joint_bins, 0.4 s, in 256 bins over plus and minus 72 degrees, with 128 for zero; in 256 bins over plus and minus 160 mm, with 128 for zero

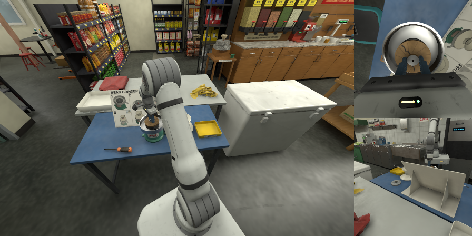R joints 3 34 96 0 49 77, 622 -28 965, 0 0 -100, 98 17 0, 31. Torso joints 521. Camera -3 110 1558, 64 -35 -68, -48 -88 0

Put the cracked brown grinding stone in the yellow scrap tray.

128 126 127 128 131 128 0 128
